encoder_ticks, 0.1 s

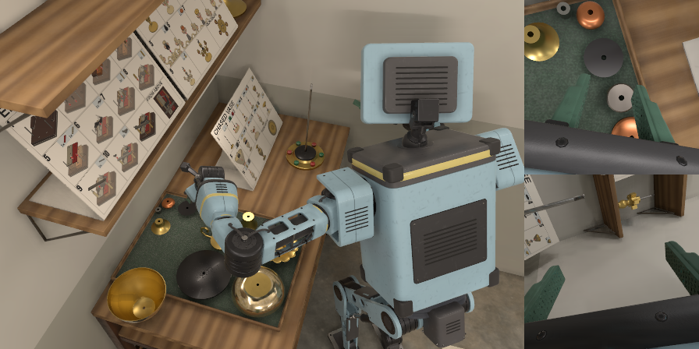R joints 63 26 -33 138 18 -34 -60, 477 -34 341, 62 70 34, -23 -25 94, 110. L joints 97 114 -73 116 79 -57 34, 380 626 133, 46 22 -86, 42 -91 -1, 46. Torso joints 366. Base. Camera -591 700 1274, 64 -21 -74, -32 -95 -1
2766,2340,1677,3620,2251,1656,1370,110,3156,3340,1223,3367,2948,1404,2438,46,366,0,0,2048

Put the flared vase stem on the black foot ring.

2766,2339,1677,3619,2251,1656,1370,110,3170,3377,1169,3327,2922,1464,2449,41,365,0,0,2048
